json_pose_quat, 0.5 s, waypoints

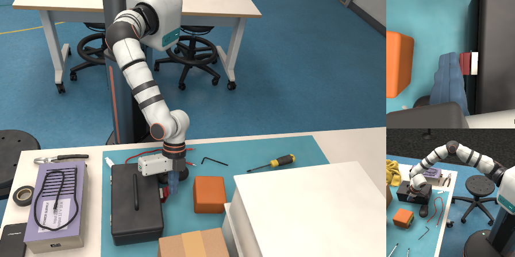R 494 -468 844, 31 -36 -88, -49 -85 18, 0. Camera 725 -859 1585, -32 62 -72, 82 56 12
{"arm": {"position": [0.494, -0.468, 0.844], "rotation": [0.144, 0.942, -0.229, 0.199], "gripper": 0.000}}

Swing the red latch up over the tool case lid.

{"arm": {"position": [0.488, -0.475, 0.848], "rotation": [0.144, 0.943, -0.230, 0.195]}}
